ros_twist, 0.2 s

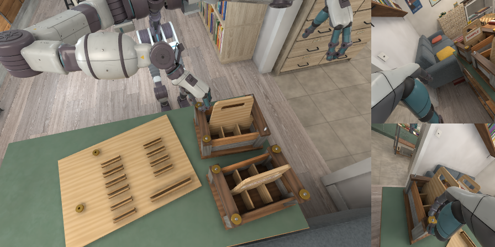R 670 4 913, 1 3 -100, 80 60 3, 17, tips 22 38 152, 34 76 154, 9 76 153. L 679 498 1046, 0 1 -100, -100 -1 0, 119, tips 21 14 152, 30 -130 154, 6 -130 154. Camera 1089 -155 1523, -49 11 -86, 34 94 -7

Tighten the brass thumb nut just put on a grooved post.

right_twist: {linear: {x: 0.002, y: -0.001, z: 0.002}, angular: {x: 0.01, y: 0.02, z: -1.43}}
right_gripper: {position: 0.002}
right_thumb: {thumb_x: 0.000, thumb_y: 0.000, thumb_z: 0.000}
right_index: {index_x: 0.000, index_y: 0.000, index_z: 0.000}
right_middle: {middle_x: 0.000, middle_y: 0.000, middle_z: 0.000}
left_twist: {linear: {x: 0.000, y: 0.000, z: 0.000}, angular: {x: 0.00, y: 0.00, z: 0.00}}
left_gripper: {position: 0.119}
left_thumb: {thumb_x: 0.000, thumb_y: 0.000, thumb_z: 0.000}
left_index: {index_x: 0.000, index_y: 0.000, index_z: 0.000}
left_middle: {middle_x: 0.000, middle_y: 0.000, middle_z: 0.000}
